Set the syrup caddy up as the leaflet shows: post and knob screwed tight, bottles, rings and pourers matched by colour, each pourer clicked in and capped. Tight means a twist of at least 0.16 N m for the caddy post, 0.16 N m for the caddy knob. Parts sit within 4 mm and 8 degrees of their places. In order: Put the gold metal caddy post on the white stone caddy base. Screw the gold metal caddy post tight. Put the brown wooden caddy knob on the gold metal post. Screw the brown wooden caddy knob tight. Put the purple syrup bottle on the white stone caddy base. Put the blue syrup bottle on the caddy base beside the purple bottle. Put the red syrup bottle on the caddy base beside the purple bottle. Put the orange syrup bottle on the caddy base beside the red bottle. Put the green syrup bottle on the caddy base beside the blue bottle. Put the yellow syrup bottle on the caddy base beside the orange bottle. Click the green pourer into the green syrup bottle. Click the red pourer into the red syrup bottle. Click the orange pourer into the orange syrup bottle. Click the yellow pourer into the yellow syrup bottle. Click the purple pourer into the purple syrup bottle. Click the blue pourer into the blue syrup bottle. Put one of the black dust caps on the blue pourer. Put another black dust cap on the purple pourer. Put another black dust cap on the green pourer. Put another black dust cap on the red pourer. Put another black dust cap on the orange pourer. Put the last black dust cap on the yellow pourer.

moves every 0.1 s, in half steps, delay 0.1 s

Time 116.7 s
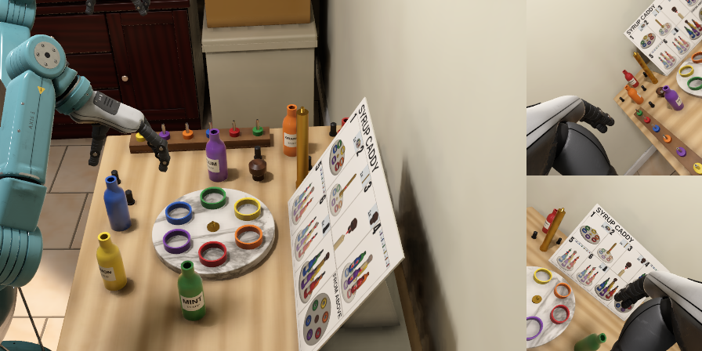C539 R440679483500600500600500494096t515488623i521606624m504606625e404672424 L416671603500600500400500507096t515512623i521394624m504394625e353679622

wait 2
R500502500
Re499498497 L500502500e498498504
Re500494496 Le497496507
R500500500e498492495 Le494494508
Re499492493 L502502501e494494508
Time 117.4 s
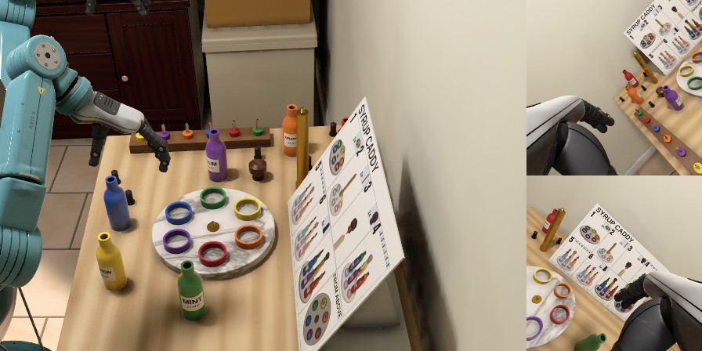C539 R440679483500600500600500494096t515488623i521606624m504606625e404671424 L416671603500600500400500507096t515512623i521394624m504394625e352679623

Re499490493 Le495494511
Re497488492 Le495492511
Re497486492 Le492492512
Re498486490 Le491490514
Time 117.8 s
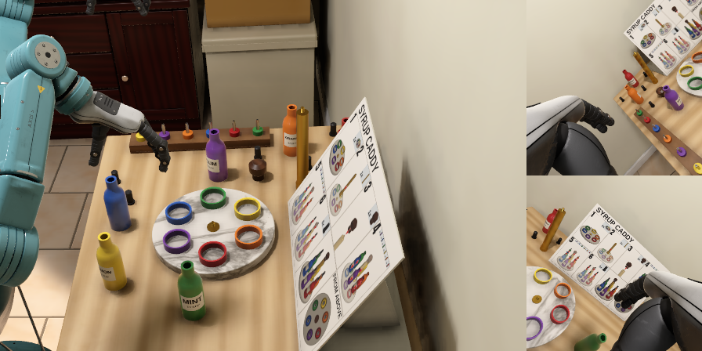C539 R440679483500600500600500494096t515488623i521606624m504606625e404669422 L416671603500600500400500507096t515512623i521394624m504394625e351678625

R502502501e496484489 Le491488514
Re494482489 Le491488514
Re494482489 Le491490514
Re493480490 Le491488514
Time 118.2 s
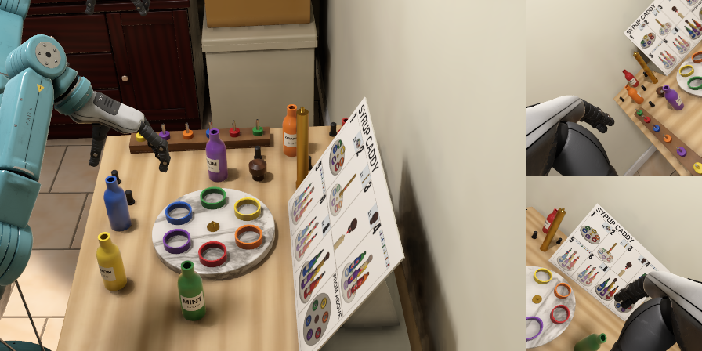C539 R440680483500600500600500494096t515488623i521606624m504606625e403665420 L416671603499600500400499506096t515512623i521394624m504394625e349675628

Re493480490 L500502500e493488515
Re492478490 Le493488515
Re492478490 Le493488515
Re492478490 Le494490513
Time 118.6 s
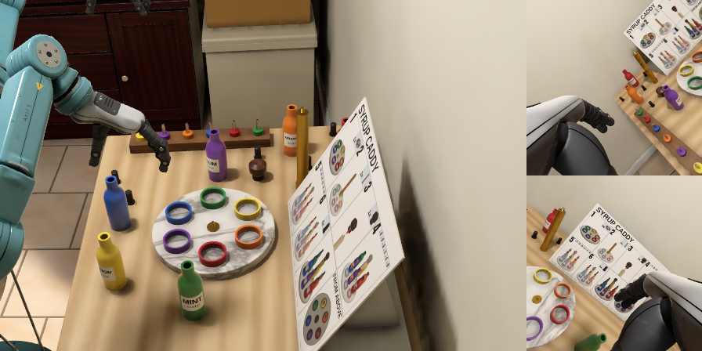C539 R440680483500600500600500494096t515488623i521606624m504606625e401661418 L416672603499600500400499506096t515512623i521394624m504394625e347673631

Re493480492 Le497492512
Re493480492 Le499492511
Re491478491 Le499494511
Re491478491 Le500496509
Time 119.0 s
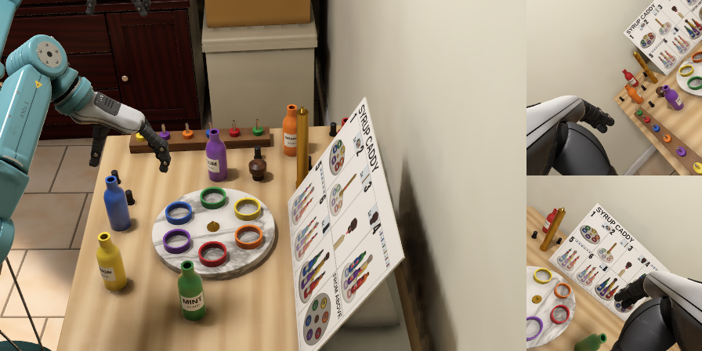C539 R440680483500600500600500494096t515488623i521606624m504606625e399656416 L416672603499600500400499506096t515512623i521394624m504394625e346671633

Re492480494 Le503498508
Re492480494 Le506500507
Re492478494 Le508502506
R498500499e492478494 Le514508504
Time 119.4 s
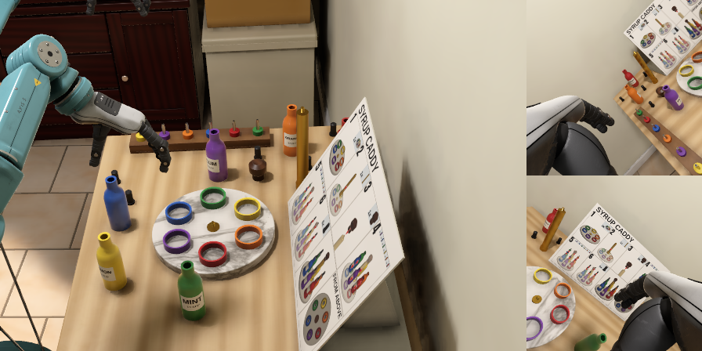C539 R440680483500600500600500493096t515488623i521606624m504606625e397652415 L416672603500600500400500507096t515512623i521394624m504394625e347670635

Re491476496 Le517514501
Re493478497 Le519516498
R500500500e493478497 L500500500e520516494
Re491476496 Le517514492
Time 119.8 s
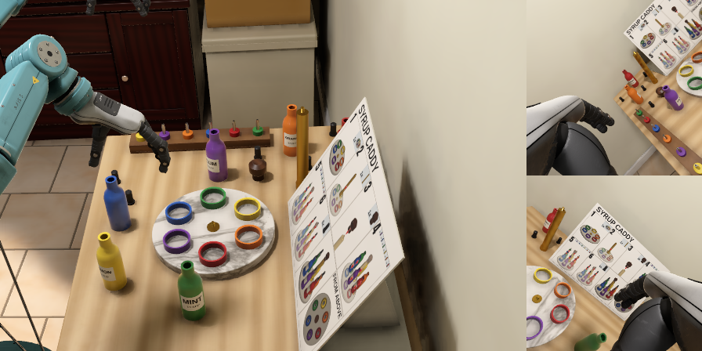C539 R440680482500600500600500494096t515488623i521606624m504606625e396647414 L416672603500600500400500507096t515512623i521394624m504394625e350673635

Re493478497 Le510510492
R500500500e494480499 L500500500e504506491
Re492478498 L500498500e501502489
Re492476498 Le498502490
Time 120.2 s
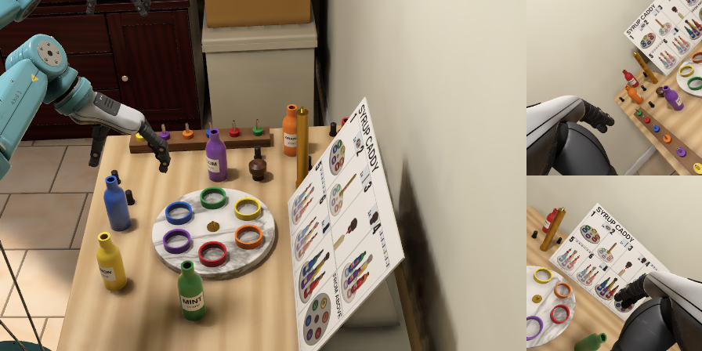C539 R440680483500600500600500494096t515488623i521606624m504606625e394642414 L416672603500600500400500506096t515512623i521394624m504394625e353676634

R500500500e494480499 Le497500492
Re496486500 L500500500e496500494
R500498500e496488498 L500498500e496498494
Re496490498 Le495496496
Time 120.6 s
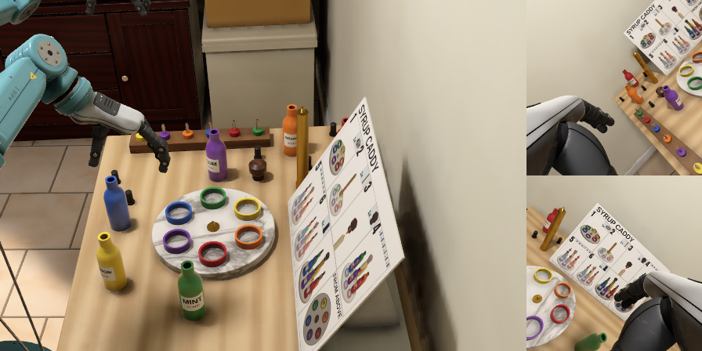C539 R440680483500600500600500494096t515488623i521606624m504606625e393638414 L416672603500600500400500506096t515512623i521394624m504394625e352676632

Re498492499 Le495496496
hold
L500498500
R500498500e498496499 Le498498499
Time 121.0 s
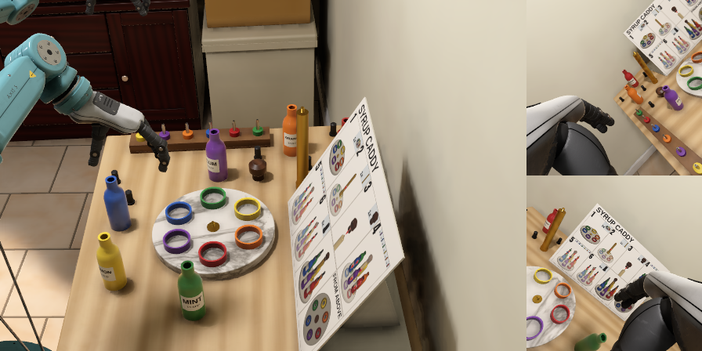C539 R440679483500600500600500494096t515488623i521606624m504606625e392636414 L416671602499600500400499507096t515512623i521394624m504394625e351676631

hold
R500498500
hold
hold
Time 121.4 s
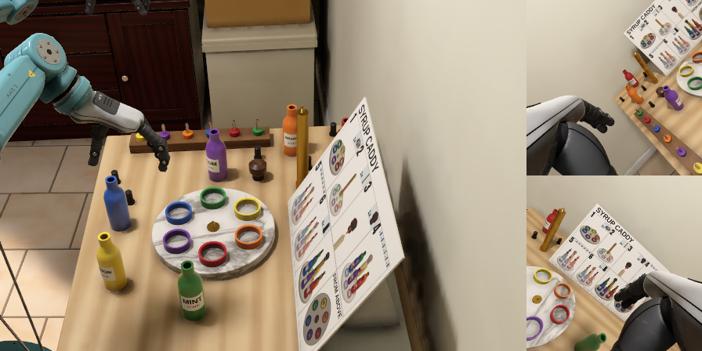C539 R440679483500600500600500494096t515488623i521606624m504606625e392636413 L416671603500600500400500506096t515512623i521394624m504394625e351676631

hold
hold
B506502497
B517505491
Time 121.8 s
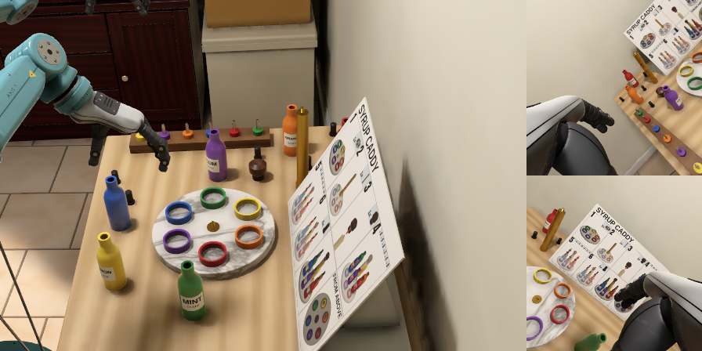C539 R440679483500600500600500493096t515488623i521606624m504606625e392636414 L416671602500600500400500507096t515512623i521394624m504394625e351676631

B531509484
B543512478
B552513473
B555514471
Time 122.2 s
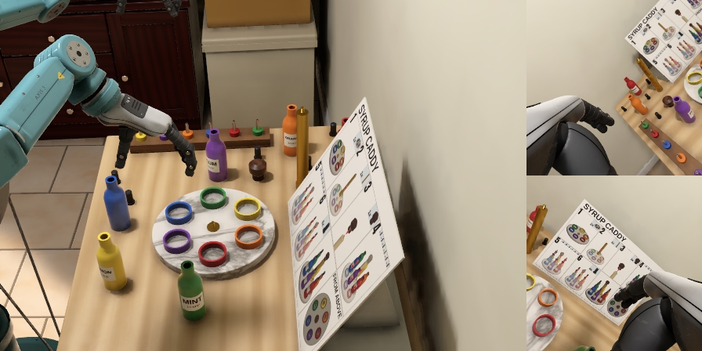C539 R454679479500600500599500488096t515488623i521606624m504606625e401636413 L437671600500600500401500512096t515512623i521394624m504394625e370676631

B554514472
B550513474
B542511478
B530509484
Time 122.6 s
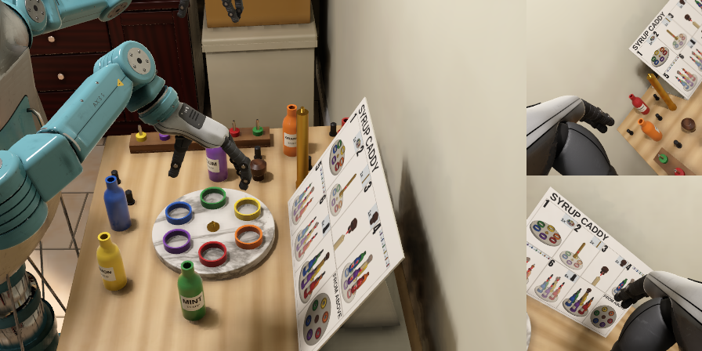C539 R476680471500600500598500480096t515488623i521606624m504606625e417636409 L470671593499600500402499521096t515512623i521394624m504394625e405675630

B516505491
hold
hold
hold
